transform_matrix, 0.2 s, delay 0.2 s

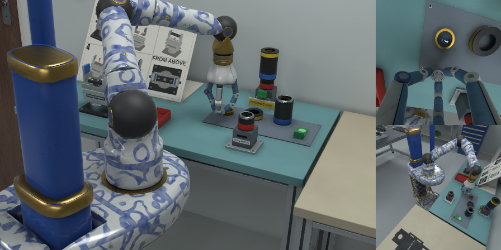R 502 101 901, -1 -1 -100, 2 -100 1, 25, tips 0 -21 146, 17 10 146, -18 10 147. Base. Camera -692 -869 1619, 65 61 -45, 69 -73 2
matrix: 1.000 0.019 -0.007 0.502 0.019 -1.000 -0.010 0.101 -0.007 0.010 -1.000 0.901; gripper: 0.025; thumb: 0.000 -0.021 0.146; index: 0.017 0.010 0.146; middle: -0.018 0.010 0.147
base: 0.000 0.000 0.000

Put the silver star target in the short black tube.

matrix: 0.699 0.715 -0.011 0.469 0.715 -0.699 -0.012 0.022 -0.016 0.000 -1.000 0.990; gripper: 0.010; thumb: 0.000 -0.013 0.142; index: 0.008 0.004 0.142; middle: -0.008 0.003 0.141
